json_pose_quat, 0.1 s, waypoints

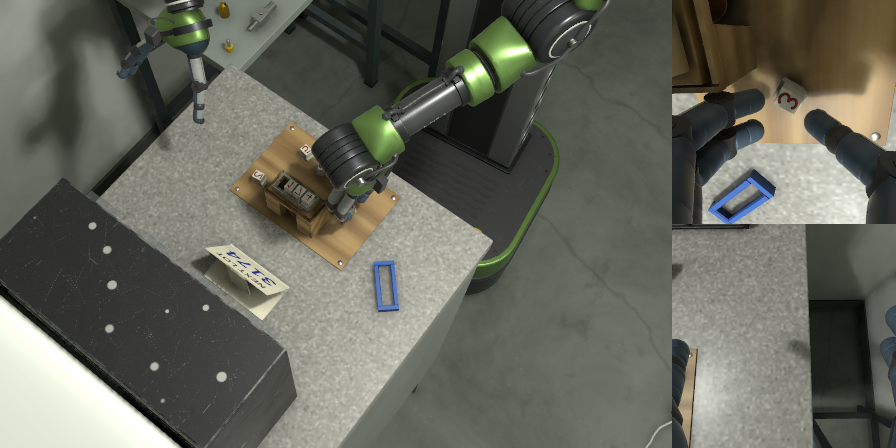R 532 -373 170, 63 -8 -78, -5 -100 6, 126, tips 0 -75 146, 12 74 147, -12 74 147. L 499 -30 53, 14 -11 -98, -95 28 -16, 26, tips 0 22 145, 12 -21 146, -12 -20 146. Camera 1011 249 1324, -34 -21 -92, -52 86 0
{"right": {"position": [0.532, -0.373, 0.170], "rotation": [0.036, 0.942, -0.016, 0.332], "gripper": 0.126, "thumb": [0.000, -0.075, 0.146], "index": [0.012, 0.074, 0.147], "middle": [-0.012, 0.074, 0.147]}, "left": {"position": [0.499, -0.030, 0.053], "rotation": [0.024, -0.595, 0.799, -0.084], "gripper": 0.026, "thumb": [0.000, 0.022, 0.145], "index": [0.012, -0.021, 0.146], "middle": [-0.012, -0.020, 0.146]}}

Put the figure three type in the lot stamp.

{"right": {"position": [0.532, -0.374, 0.170], "rotation": [0.037, 0.942, -0.011, 0.335]}, "left": {"position": [0.499, -0.030, 0.035], "rotation": [0.024, -0.596, 0.798, -0.084], "middle": [-0.012, -0.021, 0.146]}}
